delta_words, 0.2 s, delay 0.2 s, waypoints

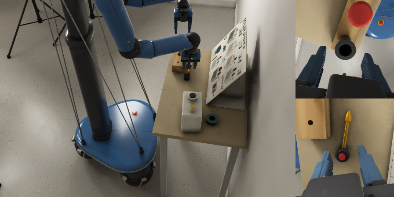R 172 1240 1296, 1 97 25, 100 0 -2, 45. L 148 1170 1500, 0 99 -14, -100 0 1, 62. Base. Camera 1326, -3 76 66, 100 4 0

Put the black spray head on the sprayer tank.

R left 9 down 3 near 16 tipnear 6 open 1 L right 0 tipaway 0 B500500500
